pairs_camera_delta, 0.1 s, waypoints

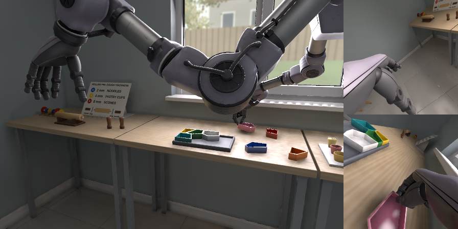R 424 53 1390, 1 97 23, -92 -8 37, 0, tips 14 41 124, 21 55 125, 5 54 124, -12 43 56, -28 40 52. L -255 -45 534, 1 97 23, 88 10 -46, 96, tips 15 12 123, 26 -105 124, 5 -106 125, -16 -106 122, -40 -102 103. Base. Camera 429, -1 -97 -23

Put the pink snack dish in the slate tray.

R: position x=-5 y=-18 z=-9 rotation rx=+0.0 ry=-0.4 rz=-0.2 thumb thumb_x=+4 thumb_y=+28 thumb_z=-14 index index_x=-1 index_y=-14 index_z=-6 middle middle_x=+0 middle_y=-12 middle_z=-7 ring ring_x=+0 ring_y=-1 ring_z=+0 little little_x=+0 little_y=-1 little_z=+1 | L: position x=+0 y=+0 z=+0 | base forward=+0 left=+0 turn_left=+0.0
